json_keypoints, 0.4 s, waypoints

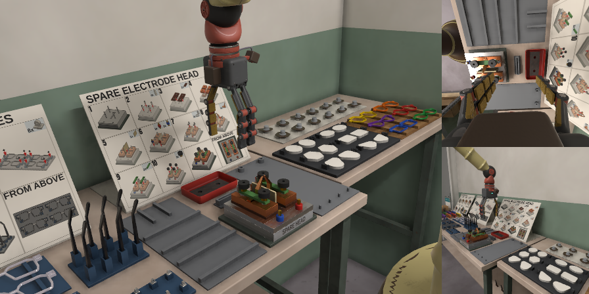R 679 139 994, 0 -1 -100, 91 42 -1, 99. Base. Camera -192 401 1342, 89 -25 -38, -29 -96 -5
{"arm": {"points": [679.5, 139.9, 1114.5, 624.7, 114.2, 994.9, 733.2, 164.1, 994.1]}, "base": [0.0, 0.0, 0.000]}

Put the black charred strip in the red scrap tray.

{"arm": {"points": [678.3, 139.6, 1115.6, 608.9, 107.2, 996.0, 747.0, 170.7, 995.2]}}
